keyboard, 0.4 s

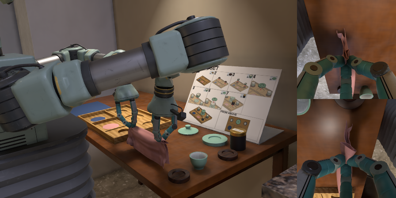R 15 333 819, -12 98 17, -99 -11 -8, 1, tips 0 -10 147, 7 5 147, -7 3 149. L -88 335 976, 12 98 -17, 45 10 89, 2, tips 0 8 148, 8 -6 147, -7 -5 149. Base. Camera 442, -2 24 97, 100 7 0

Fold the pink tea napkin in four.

R> a7 r11 s4 x1 L> a9 r12 s5 x2
